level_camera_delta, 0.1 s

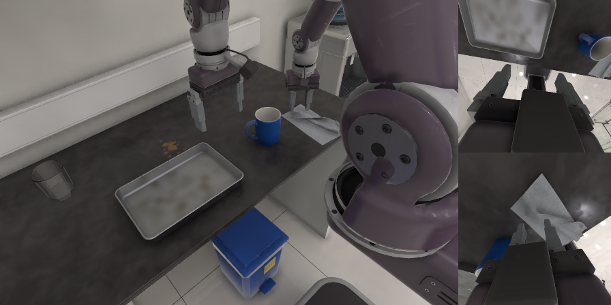R 192 550 801, 0 100 0, 100 0 2, 39. L -49 374 531, 0 100 0, 77 0 64, 94. Camera 609, -5 68 73, 100 7 0

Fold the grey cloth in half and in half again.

R544494472499477500505 L500500500500500500500
